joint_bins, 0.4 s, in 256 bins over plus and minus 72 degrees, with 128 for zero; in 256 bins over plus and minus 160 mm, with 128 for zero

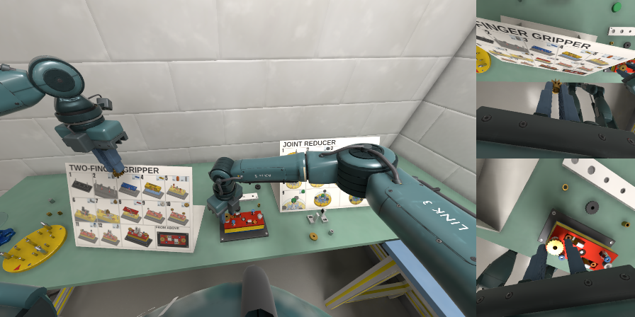R joints 84 -1 -106 79 -93 73 -151, 423 74 99, 0 0 -100, 79 -62 0, 31. L joints 120 72 -105 111 103 -100 39, 393 349 329, 0 0 -100, -1 -100 0, 12. Torso joints 456. Base. Head 5 38. Camera 115 8 596, 78 7 -62, 9 -100 0

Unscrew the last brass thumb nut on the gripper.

128 128 128 128 128 128 140 95 128 128 128 128 128 128 128 0 128 128 128 128 128 128
